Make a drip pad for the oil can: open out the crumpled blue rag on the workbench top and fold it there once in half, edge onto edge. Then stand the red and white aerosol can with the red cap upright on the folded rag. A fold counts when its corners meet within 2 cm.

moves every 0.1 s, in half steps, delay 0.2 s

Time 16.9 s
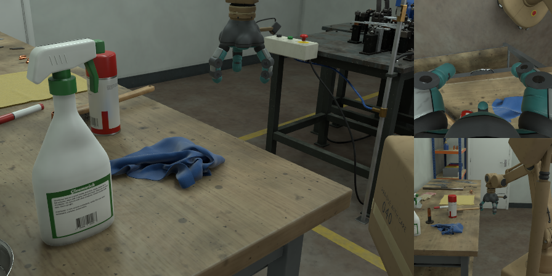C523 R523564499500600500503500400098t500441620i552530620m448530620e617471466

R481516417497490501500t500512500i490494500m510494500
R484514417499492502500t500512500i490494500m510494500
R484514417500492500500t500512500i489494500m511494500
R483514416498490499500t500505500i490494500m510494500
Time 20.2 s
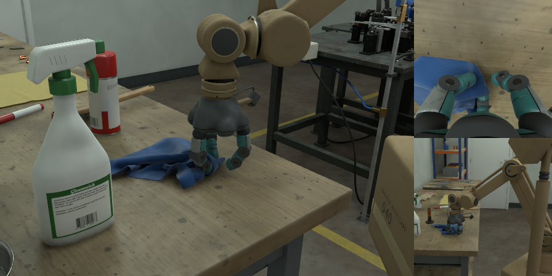C523 R509586432500600500527500404031t500476620i523513620m477513620e598480448

Rt500506500i494497503m506497503
Rt500506499i494497502m506497502
Rt500507499i493496500m507496500
Rt500506499
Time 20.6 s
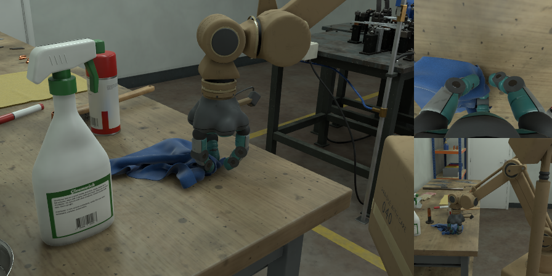C523 R509586432500600500527500404021t500482620i519511621m481511621e598480448

Rt500505499
Rt500504498i497498499m503498499
Rt500504498
hold
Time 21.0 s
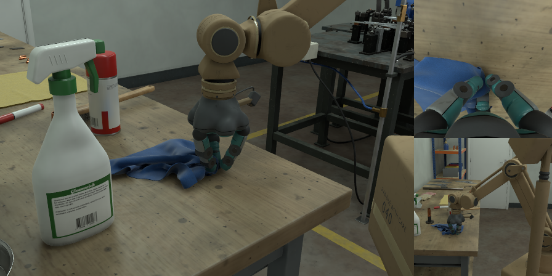C523 R509586432500600500527500404007t500489620i513508622m486508622e598480448

hold
Ri502501501m498501501
hold
hold
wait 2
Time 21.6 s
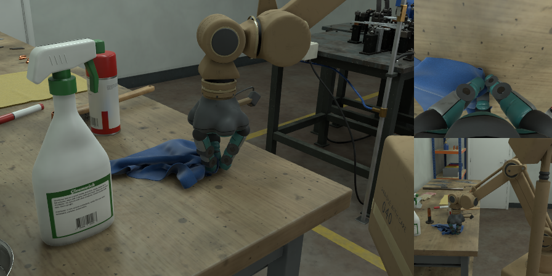C523 R509586432500600500527500404006t500492618i514508622m485508623e598480448

hold
Rt500499500i497498498m504498498
Rt500502499i493496496m508495496
Rt500505496i489494493m512493492
Rt500506496
Ri491495494m511494493
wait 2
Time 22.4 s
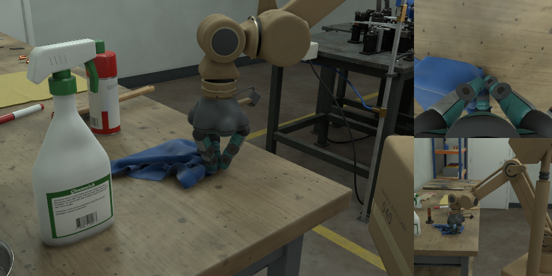C523 R509586432500600500527500404002t500492618i510506620m488507621e598480448

R494468501
R489434502
R487422501
R485426502
R483432501
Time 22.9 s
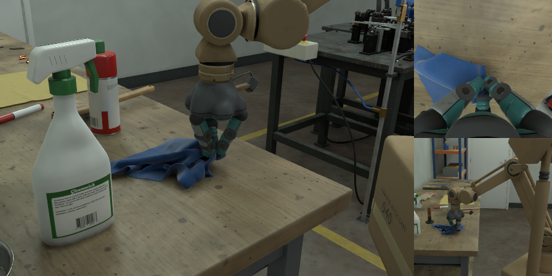C523 R507577432500600500527500404002t500492618i510506620m488507621e601478448

R480444502
R468476501
R455510500
R446536499
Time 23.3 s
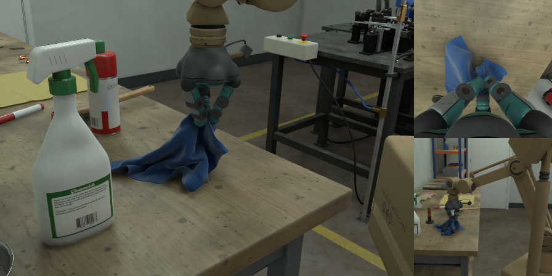C523 R503564433500600500527500404002t500492618i510506620m488507621e604477449

R446548499
R448554500
R454552502
R473532502
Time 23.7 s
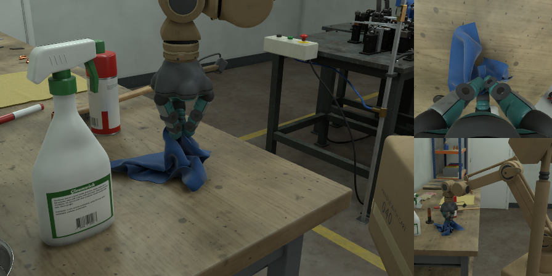C523 R491573433501600500527500404002t500492618i510506620m488507621e593483448

R493510500
hold
R500498500
hold
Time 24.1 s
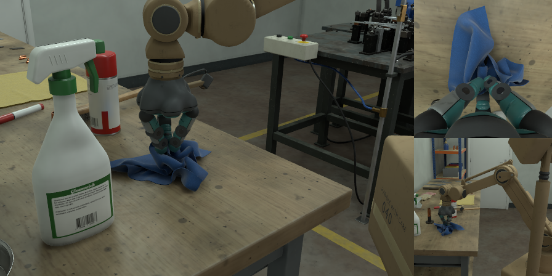C523 R486579433500600500527500404002t500492618i510506620m488507621e586489447

Rt500505497i493496495m509495494
Rt500496501i500500499m502499498
Rt500487502i510506500m493504499
Rt500481502i515509501m487508500
Rt500481501i517510501m484509499
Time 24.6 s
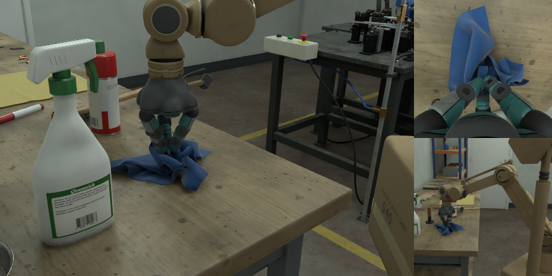C523 R486578433500600500527500404002t500492618i510506620m488507621e586489447

Rt500489500i510506500m490506499
hold
Ri501500499
hold
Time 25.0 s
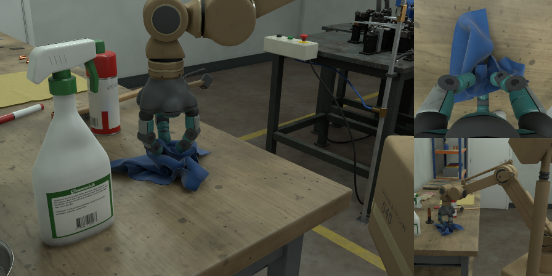C523 R486578433500600500527500404033t500473620i523514620m477513620e586489447

hold
R506466506t500498500i502501500m498501500
R515436517
R537442542
R554464565
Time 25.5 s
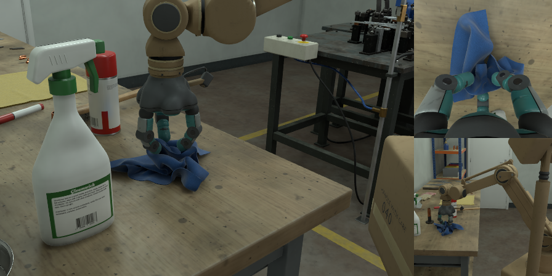C523 R486576433500600500527500404036t500472620i524514619m476514620e588488448

R564476578
R563480576
R539486546
hold
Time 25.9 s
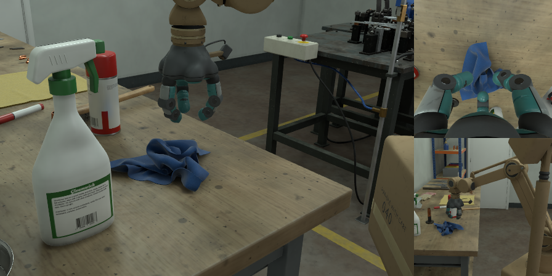C523 R497566446500600499527499404039t500470620i526515619m474515620e599479453

R500500500
hold
hold
hold
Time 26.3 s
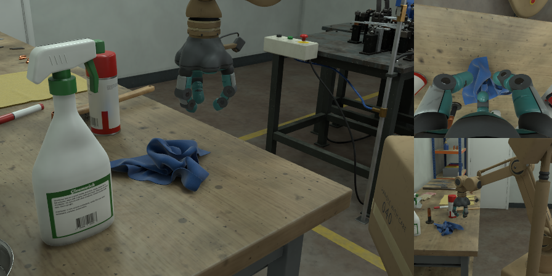C523 R502565452500600500527500404039t500470620i526515619m474515620e604476455

R492512476t500504500i497498500m503498500
R486522455t500507500i494497500m506496500
R482526446t500510500i491495501m509495502
R484526447t500511500i489494502m511494502
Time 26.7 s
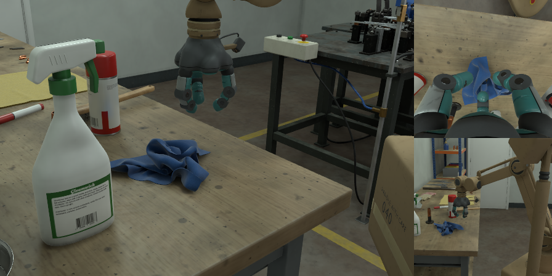C523 R502565450500600500527500404038t500471620i526515620m474515620e603477454

R484526447t500503498i493496500m507496499
R484524450t500506497i492495494m510494494
R492514469t500503500i497498500m504498499
Rt500501500i498499500m501499500
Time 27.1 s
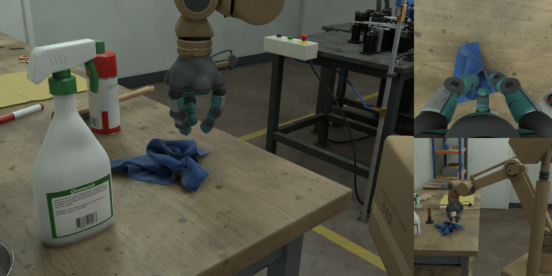C523 R498572438500600500527500404019t500481620i518510622m482510623e597480450

Rt500502498i496498498m504498498
Rt500500501i500500501m499500501
R500504500t500499501i500500501m499500501
R500524500t500501500i498499499m502499499
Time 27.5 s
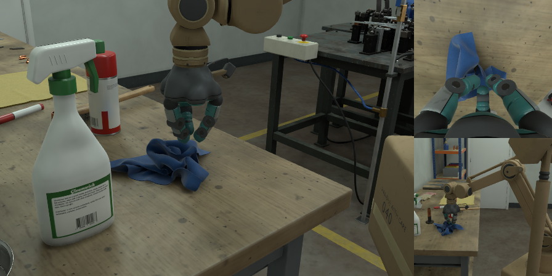C523 R497573434500600500527500404010t500483618i513508621m488507621e596482449

R500546500t500506496i491495495m509495495
R500554500t500507495i489494493m511494493
R502550501i492495495m508495495
R502538501t500503498
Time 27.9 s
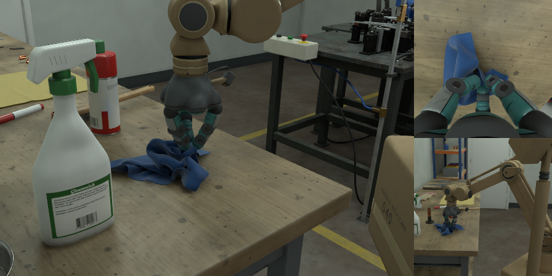C523 R496579434500600500527500404006t500485618i511506620m489506620e594483448

R502528501t500504499i493496495m507496495
R502514501t500496504i503502502m495503503
hold
Ri503502502m494504503
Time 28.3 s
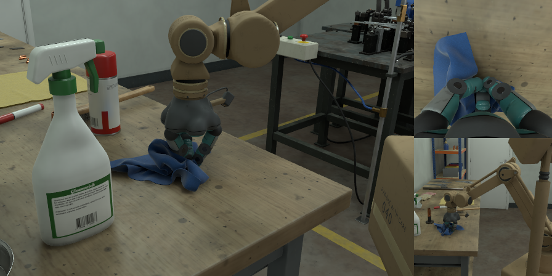C523 R497588434500600500527500404000t500488616i508505619m492505619e590486448

Ri503502501m493504503
hold
R512504496m492505504
R533504493m491505505
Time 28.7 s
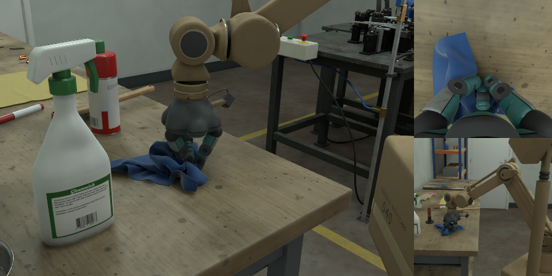C523 R497588434500600499527500404005t500485619i512507621m491505619e590486448

R549502491m490506505
R551504490
R551506490m492505503
R554508489m493504503
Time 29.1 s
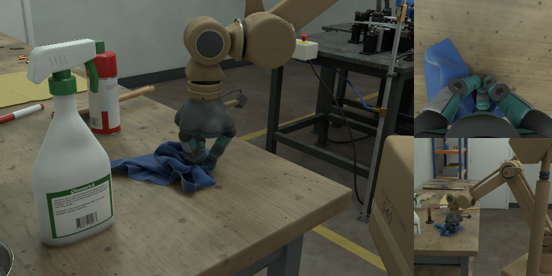C523 R504588433499600499527500404007t500484620i510506620m488507622e594483448

R554508489
R554508489m494503502
R554508489
R553508491m496502501
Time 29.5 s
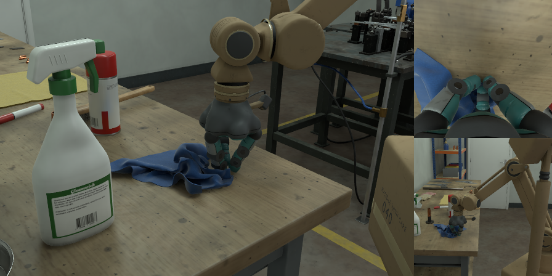C523 R515587431499600499527499404009t500484620i510506620m485509623e601478448

R553508491m498501501
R554508489m499501500
R541508491m500500499
R519508496m501499499
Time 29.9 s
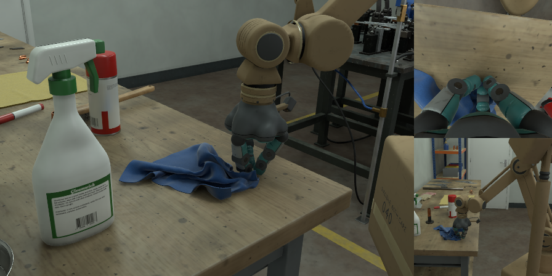C523 R527587429499600499527499404008t500484620i510506620m486508622e609475448

Rm502499499
R502504501m504498498
Rm505497497
Rm506497496
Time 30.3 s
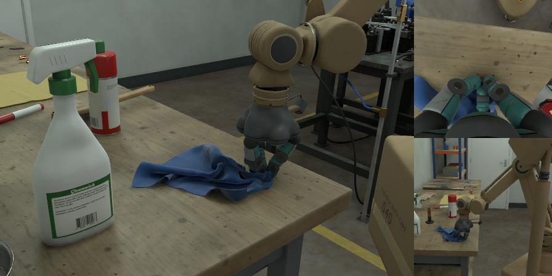C523 R530588428500600499527499404006t500484620i510506620m490506619e612473448

Rm506497496
Rm506496495
Ri504502502m502499500
Ri503502502m497502504
Rm495503504
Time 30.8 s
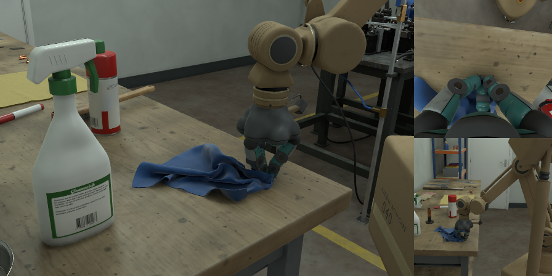C523 R530588428500600500527500404002t500484620i510506620m494504616e611473448

Rm495503503
Rm495503503
R500496500t500496500i506503503m490506506
R500478500t500492500i513507499m483510504
R496460500t500492500i512507499m479512502
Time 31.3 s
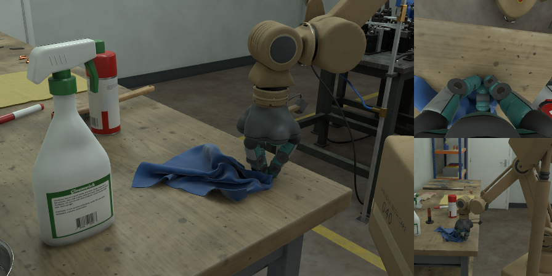C523 R530588428500600500527499404005t500484620i512507621m492505619e611473448

R488452497i509505499m488507500
R475454494i504502499m497502498
R463456491m502499498
R462462493
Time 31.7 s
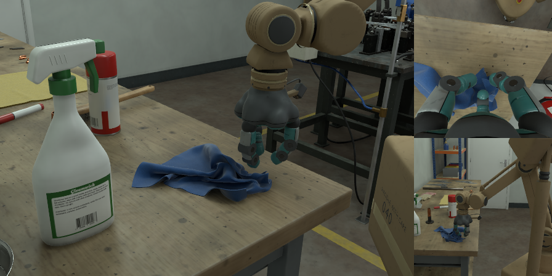C523 R528579427500600500527500404030t500476620i521512621m476514622e615472449

R479480496m502499499
R494494498
hold
R500500500
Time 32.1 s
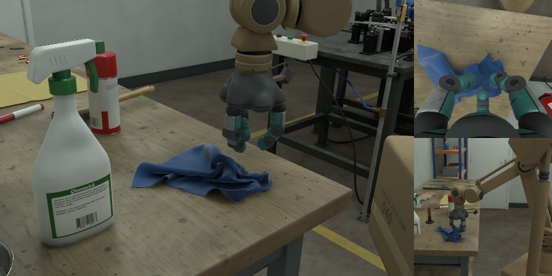C523 R522573426501600500527500404029t500476620i521512620m478513620e614472448

Rt500498500i501501500m499500500
Rt500483505i514508505m486508505
Rt500460505i540523503m461523503
Rt500434490i559534489m445532491
Rt500440482i555532480m448530483
Ri538522476m461523476
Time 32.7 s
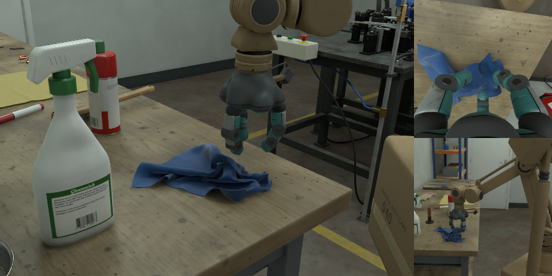C523 R522573426500600500527500404057t500460624i533519625m467519624e614472448

Rt500479484
hold
Rm495503494
R497500501500496500500t500501501i498499503m499501498
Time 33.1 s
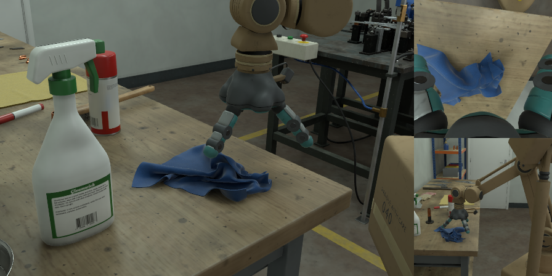C523 R522573426500600500527500404133t500402607i585549607m415549608e614472448

R487504499500482496500t500506505i495497505m502499502
R478508498501472491500t500509508i491495508m506497506
R472510499500468488500t500510509i490494509m508495508
R472508499499468490500t500511509i490494508m510494509
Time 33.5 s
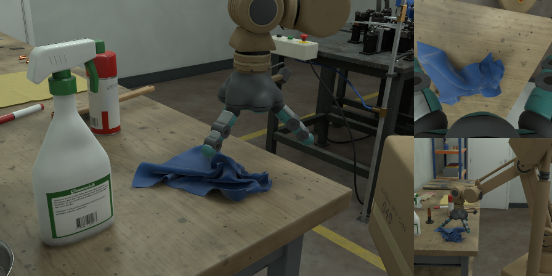C523 R521574426502600500533499406133t500399605i585549607m413550605e613473448

R473508497499468490500t500512508i490494507m510494508
R475510498501468491500t500511507i490494505m510494508
R475510498501468491500t500511504i490494503m510494506
R478506498501472491500t500511502i491495501m510494504
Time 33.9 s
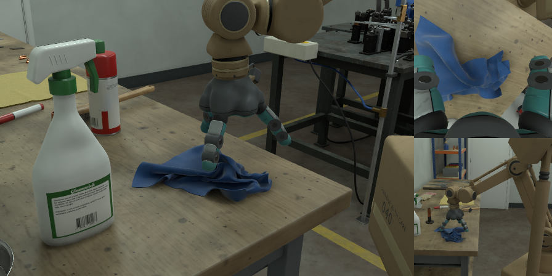C523 R515576425510600501555495416133t500412615i574543616m422545613e604477446

R487504499500484496500t500511501i491495500m510494502
Rt500511500i491495500m509495501
R502498501500500500500t500511500i491495500m509495500
Rt500511500i490494500m509495500
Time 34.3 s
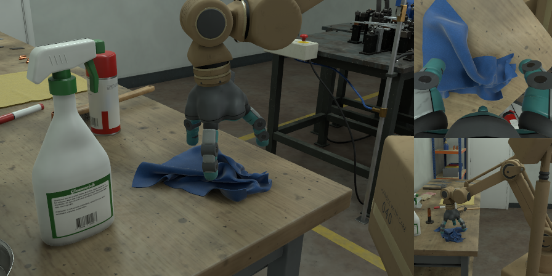C523 R510578425515599504570492429128t500426620i562536620m434538620e597481445

Rt500511500i496497500m510494500
Rt500505500i496497500m509495500
Rt500504500m504498500
Rt500501500i499499500m500500499
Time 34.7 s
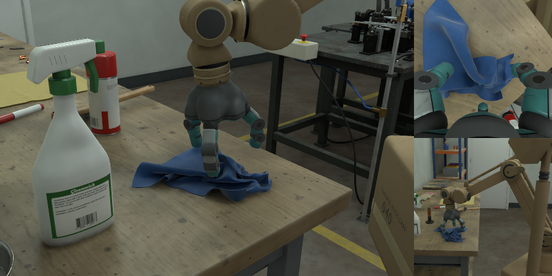C523 R510577425515599504570492429103t500439620i552530620m444532620e597481445

Rt500504500i495497500m503498500
Rt500501500i499499500m502499500
Rm501499500
R500500500m501500500
R500518500
R502542501
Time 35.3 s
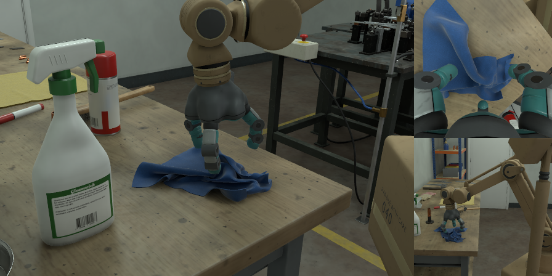C523 R510577425515599504570492429093t500443620i549528620m450529620e597481445

R502548501
R502536501
R500520500
R500506500
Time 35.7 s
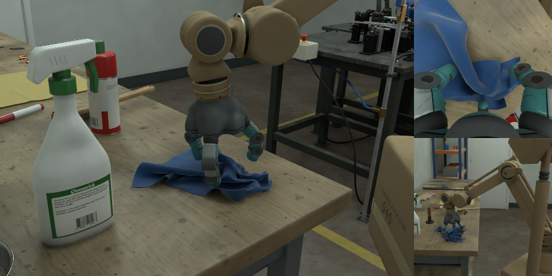C523 R511585425515599504570492429094t500443620i549529620m450529620e594483444

hold
hold
R502502501t500499500
R503502502t500496500i504502500m496502500
R504500500t500491500i507504500m492504500
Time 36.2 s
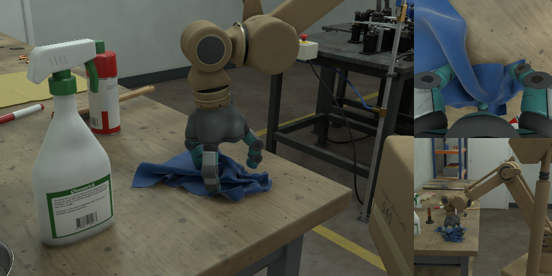C523 R511587425515599504570492429094t500443620i549529620m450529619e593484444

R504500500t500487499i509505500m488507500
R504500500t500487499i510506500m484509499
R503502502t500489500i510506500m482510498
R503502502t500490500i511506500m482510495
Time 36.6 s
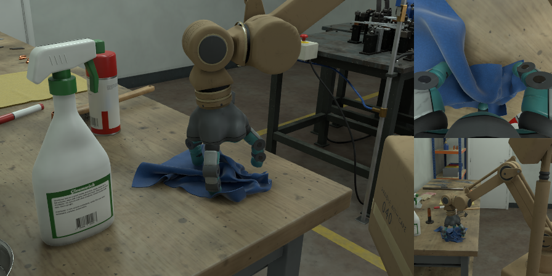C523 R511587425515599503570492429111t500433619i556532620m443533620e594484444

R504500500t500492500i509505499
R504498500t500493499m496502498
R503498502m504498503
Rt500498500m506497504
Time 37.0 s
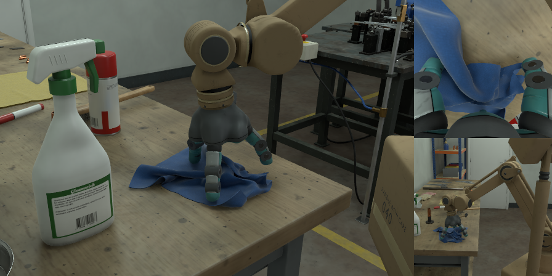C523 R512587426515599504570493429133t500421619i568539619m424544615e594483444

Rt500500501
Rt500501501
Rm502499501
hold
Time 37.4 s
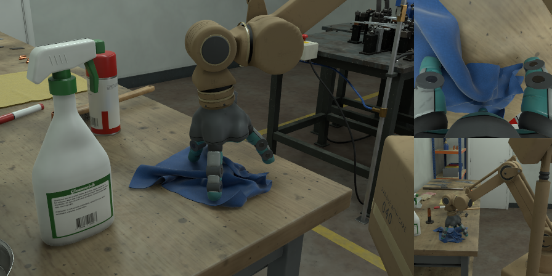C523 R512587426515599504570492429133t500418619i569540619m428541619e594483444

R503502499t500498499i503502499m499501499
R506506502t500495497i506503497m495503496
R508508503t500491494i508505495m491505493
R508510503t500487490i508505493m488507489
R506512502t500485487i509505492m486508486
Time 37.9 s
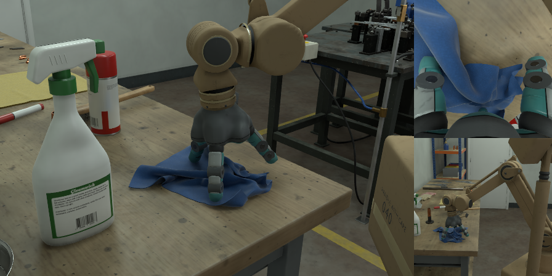C523 R513588426515599504570492429133t500415617i574543617m427542617e595483444

R508510503t500484484i510506490m485509483
R508508503t500487486i511507488m485509481
R508508503t500495495m493504492
R505506503t500499499m499500499
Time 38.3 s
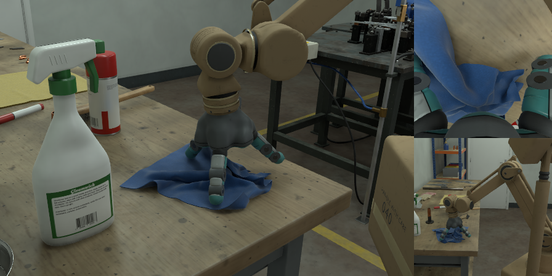C523 R515590426515599504570492429133t500397603i581547611m412551603e595483444

Rt500501501m500500499
Rm500500499
R501500498
Rt500499499
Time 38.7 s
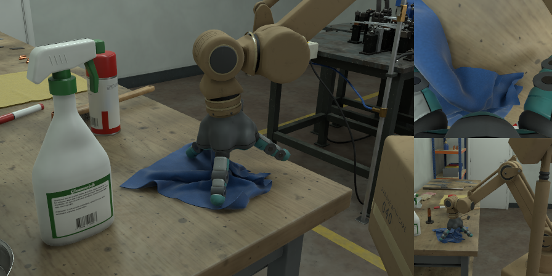C523 R516591427515599504570492429133t500397602i588551604m410552601e594483444

R500498500t500502502i500500499m501500501
R500478500t500505505i497499503m503498504
R502454501t500509508i495497505m506497506
R502442501t500511509i493496507m508496508
